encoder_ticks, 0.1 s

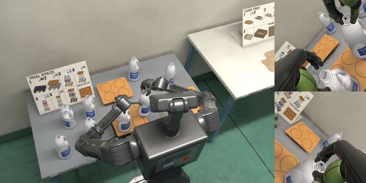R joints 45 34 -52 114 28 -85 49, 495 -114 327, 3 0 -100, 99 16 3, 18, tips 16 31 124, 24 63 125, 6 65 125, -10 43 56, -22 42 51. L joints 40 26 -55 119 22 -91 46, 446 52 313, 2 2 -100, -96 28 -2, 52, tips 15 -13 124, 24 -80 125, 6 -80 125, -10 -41 64, -22 -40 58. Torso joints 475. Base. Camera -432 381 1684, 56 -26 -79, -38 -92 4
2558,2435,1451,3348,2370,1077,2602,18,16,31,124,24,63,125,6,65,125,-10,43,56,-22,42,51,2503,2343,1426,3403,2295,1015,2576,52,15,-13,124,24,-80,125,6,-80,125,-10,-41,64,-22,-40,58,475,0,0,2048

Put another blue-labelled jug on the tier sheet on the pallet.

2558,2434,1451,3348,2369,1077,2602,3,14,46,119,23,58,124,6,56,121,-11,42,56,-21,41,51,2535,2356,1460,3398,2352,1011,2538,53,15,-13,125,24,-80,125,6,-80,125,-10,-41,65,-22,-40,59,475,0,0,2048
